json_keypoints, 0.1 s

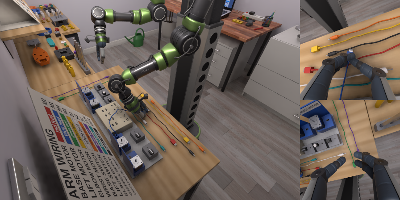R 413 -227 955, 17 4 -98, -23 -97 -8, 20, tips 0 -19 146, 12 18 147, -12 18 147. L 369 148 821, -59 -7 -81, 28 91 -29, 0, tips 0 8 141, 12 4 142, -12 -13 147. Base. Camera 721 662 1502, -43 -57 -70, -81 59 2
{"right": {"points": [392.2, -232.8, 1072.7, 417.3, -208.2, 956.3, 408.2, -246.7, 953.0], "thumb": [0.0, -19.1, 145.9], "index": [11.5, 17.7, 146.8], "middle": [-11.5, 17.9, 146.7]}, "left": {"points": [439.4, 156.9, 918.0, 371.8, 157.3, 818.3, 366.2, 139.0, 824.1], "thumb": [0.0, 7.5, 141.3], "index": [11.5, 4.0, 142.4], "middle": [-11.5, -12.6, 147.0]}, "base": [0.0, 0.0, 0.000]}

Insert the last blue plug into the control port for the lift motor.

{"right": {"points": [392.2, -233.1, 1072.6, 417.5, -208.1, 956.2, 408.2, -247.3, 952.8], "thumb": [0.0, -19.0, 145.9], "index": [11.5, 17.7, 146.4], "middle": [-11.5, 18.1, 146.8]}, "left": {"points": [439.1, 156.5, 918.3, 371.3, 157.3, 818.8, 365.6, 139.0, 824.6], "thumb": [0.0, -10.2, 132.0], "index": [11.5, 15.3, 135.9], "middle": [-11.5, 9.0, 136.0]}}
